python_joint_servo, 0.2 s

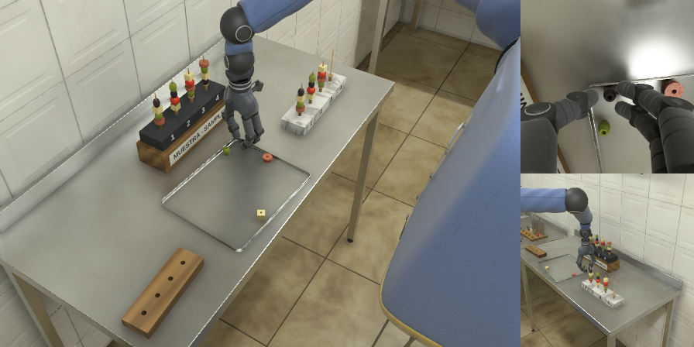R joints 92 39 -119 96 -62 -1 -23, 769 -272 36, 0 0 -100, -98 19 0, 22, tips 0 -23 176, 15 22 178, -15 22 179. Torso joints 853. Base. Camera 46 667 1070, 41 -58 -71, -82 -58 0
arm.servo_j([1.609, 0.679, -2.081, 1.671, -1.087, -0.024, -0.400])
arm.gripper.move(0.022)
arm.move_thumb(0.000, -0.023, 0.176)
arm.move_index(0.015, 0.022, 0.178)
arm.move_middle(-0.015, 0.022, 0.179)
torso.move(0.853)
base.move(0.000, 0.000, 0.000)

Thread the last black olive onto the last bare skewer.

arm.gripper.move(0.012)
arm.move_thumb(0.000, -0.019, 0.176)
arm.move_index(0.015, 0.018, 0.178)
arm.move_middle(-0.015, 0.016, 0.178)
